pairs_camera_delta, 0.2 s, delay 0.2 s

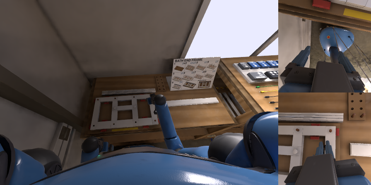R 93 58 826, -15 4 99, 96 -24 15, 10. L -230 376 659, 0 56 83, 100 -6 4, 94. Base. Head -4 56. Camera 1621, 0 -56 -83

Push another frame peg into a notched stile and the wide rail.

R: position x=-58 y=+64 z=-48 rotation rx=-0.3 ry=-7.8 rz=-11.1 grip=-10 | L: position x=+0 y=+0 z=+0 | base forward=+0 left=+0 turn_left=+0.0
